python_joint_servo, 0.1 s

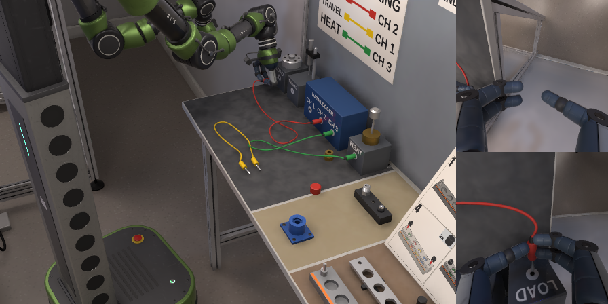R joints -18 33 59 -24 -102 -63, 635 -56 39, 7 23 -97, 17 95 24, 5, tips 0 -12 128, 12 10 130, -12 11 131. L joints -11 10 96 -26 -93 -88, 581 143 72, 22 -29 -93, 18 95 -25, 26, tips 0 22 130, 12 -21 130, -12 -21 131. Torso joints 708. Base. Camera -423 -1338 989, 46 65 -60, 81 -59 -2
right.servo_j([-0.317, 0.569, 1.024, -0.417, -1.778, -1.108])
right.gripper.move(0.005)
right.move_thumb(0.000, -0.012, 0.128)
right.move_index(0.012, 0.010, 0.130)
right.move_middle(-0.012, 0.011, 0.131)
left.servo_j([-0.183, 0.183, 1.676, -0.453, -1.618, -1.528])
left.gripper.move(0.026)
left.move_thumb(0.000, 0.022, 0.130)
left.move_index(0.012, -0.021, 0.130)
left.move_middle(-0.012, -0.021, 0.131)
torso.move(0.708)
base.move(0.000, 0.000, 0.000)

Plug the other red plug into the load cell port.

right.servo_j([-0.316, 0.577, 1.010, -0.424, -1.764, -1.093])
right.gripper.move(0.000)
right.move_thumb(0.000, -0.001, 0.121)
right.move_index(0.012, 0.001, 0.125)
right.move_middle(-0.012, 0.001, 0.125)
